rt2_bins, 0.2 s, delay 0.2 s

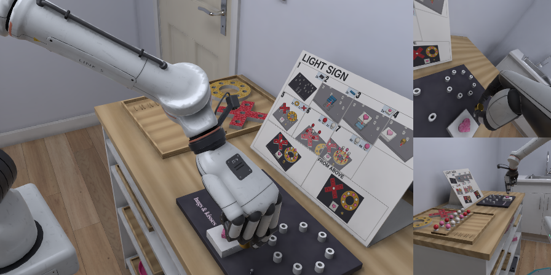R 429 -374 82, 0 1 -100, 18 -98 -1, 7, tips 22 46 176, 22 86 178, 9 64 89, -14 60 80, -31 60 72. Base. Camera 51 -742 639, 51 67 -54, 79 -61 0

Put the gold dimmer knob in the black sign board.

0 126 120 121 128 128 128 255 128 128 128 128 128 128 128 128 128 128 128 128 128 128 128 128 128 128
